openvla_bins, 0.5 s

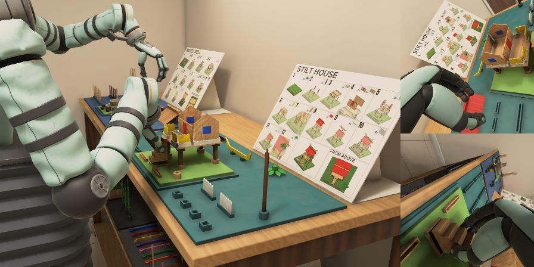R -110 36 998, 42 79 44, -43 -25 87, 23, tips 13 21 104, 18 57 105, 4 56 105. L -146 -170 1151, 0 96 27, -97 -7 23, 30, tips 13 -18 105, 18 -61 105, 4 -61 106. Base. Camera 388, 0 -96 -28

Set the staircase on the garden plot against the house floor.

130 129 129 128 128 128 27 129 128 128 128 128 128 128 128 128 128 128 128 128 128 128 96 128 128 128 128 128 128 128 128 128 128 128 128
